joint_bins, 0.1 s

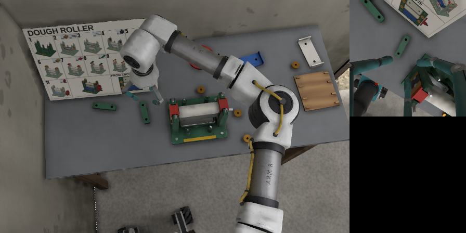R joints 89 37 -85 80 -93 94 -44, 596 -148 177, -1 0 -100, -7 -100 0, 50, tips 0 -40 200, 23 13 199, -23 13 199. Torso joints 369. Base. Camera 182 -110 1179, 30 -9 -95, -30 -95 0

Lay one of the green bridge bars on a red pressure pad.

121 126 124 125 124 119 127 73 128 128 128 128 128 128 128 128 128 129 128 128 128
